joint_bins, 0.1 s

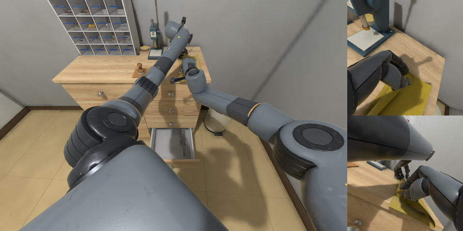R joints 97 -9 -98 51 3 -26 118, 557 432 816, 36 53 -77, 59 51 63, 0, tips 15 40 124, 24 52 125, 6 53 125, -12 46 121. L joints 46 46 2 59 25 -74 101, 734 580 819, 69 -30 -66, -2 -92 39, 18, tips 17 -30 123, 25 -65 125, 6 -64 124, -14 -62 121. Torso joints 413. Camera 104 54 1162, 44 44 -78, 71 -71 0

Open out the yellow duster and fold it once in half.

128 128 128 128 128 128 128 1 128 128 128 128 128 128 128 128 128 128 128 128 128 128 128 128 128 128 128 57 128 128 128 128 128 128 128 128 128 128 128 128 128
